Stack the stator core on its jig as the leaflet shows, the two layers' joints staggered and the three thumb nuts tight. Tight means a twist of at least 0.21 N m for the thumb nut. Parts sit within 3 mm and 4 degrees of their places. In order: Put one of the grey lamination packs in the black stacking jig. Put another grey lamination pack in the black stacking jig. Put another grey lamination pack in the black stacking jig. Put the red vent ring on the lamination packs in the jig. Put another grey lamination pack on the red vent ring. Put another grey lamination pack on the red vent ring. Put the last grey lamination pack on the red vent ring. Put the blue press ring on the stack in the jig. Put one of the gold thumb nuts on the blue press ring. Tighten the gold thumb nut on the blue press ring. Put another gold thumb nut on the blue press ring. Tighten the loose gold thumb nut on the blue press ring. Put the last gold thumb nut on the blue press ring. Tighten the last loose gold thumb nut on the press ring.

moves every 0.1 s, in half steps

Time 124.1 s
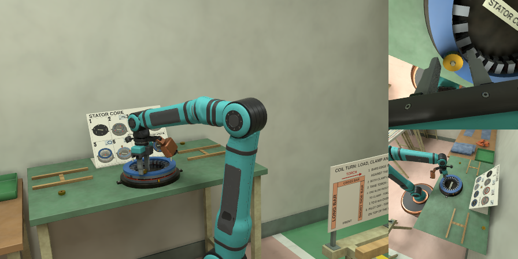C513 R438638648500600500541500591043

hold
R502492499
R502480499
R495466498500492500500
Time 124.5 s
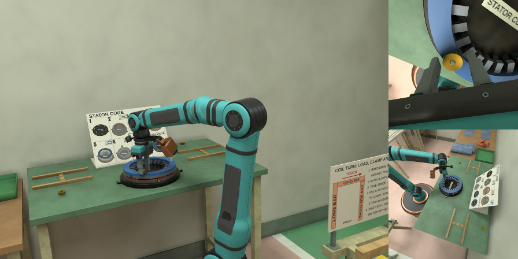C513 R438637648500600500542500591043

R474454495500472500500
R447454490500446500500
R416468487500414500500
R391484483500390500500
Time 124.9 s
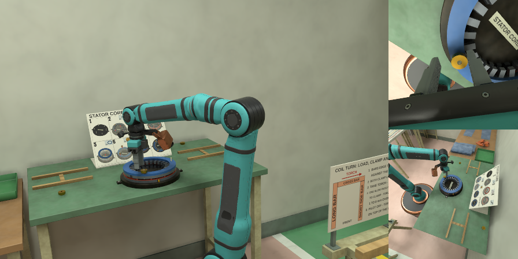C513 R431630647500600500518500598043

R378494482500376500500
R375498481500370500500
R373498481499370503500
R373498479499368503500
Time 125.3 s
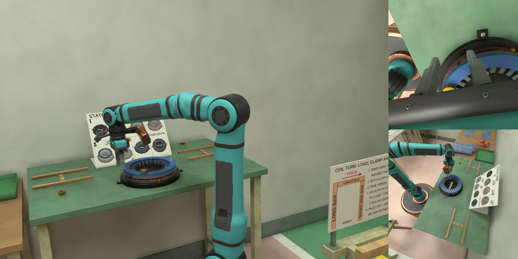C513 R410629644501600500448500585043

R373498479499370503500
R373500479501368502500
R373500481501370502500
R373502481499370503500
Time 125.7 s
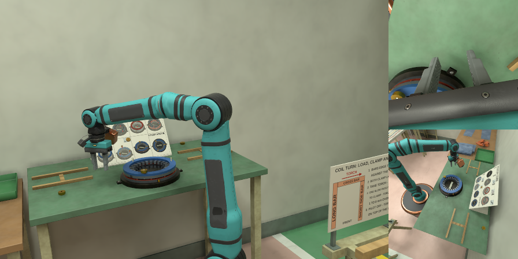C513 R389630641501600500404501527043

R375510481499370503500
R375522481499368503500
R375536481499368503500
R378544482499374503500
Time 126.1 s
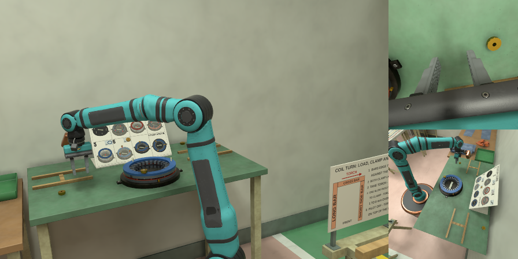C513 R368633638501600500412501453043

R387548485499384503500
R405544486499402503500
R432532489499428503500
R457520493501454502500
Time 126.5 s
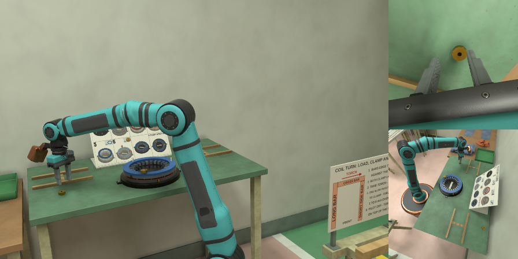C513 R351640635501600500453500411043

R480508497501476502500
hold
hold
hold
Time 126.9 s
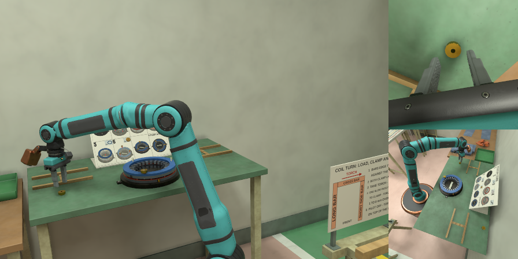C513 R348642635500600500463500407043

hold
R502508499
R502520499
R502540499
R502552499
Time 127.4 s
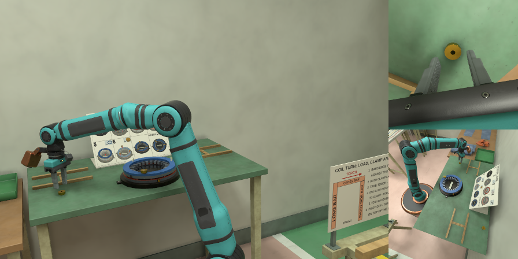C513 R348645635500600500463500407043

R503552501
R503540501
R504522499
R504510499
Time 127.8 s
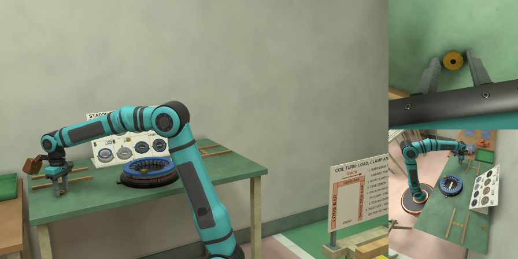C513 R348652635500600500463500407043

hold
hold
hold
R502496499500500500460
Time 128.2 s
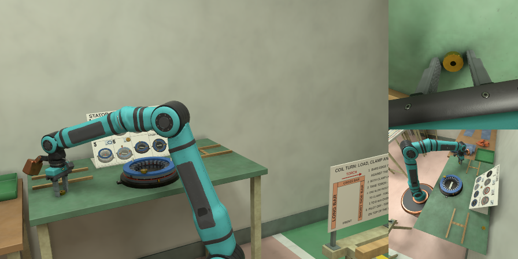C513 R348653635500600500463500407043

R502496499500500500460
R502496499500500500461
hold
R502494499
R502482499
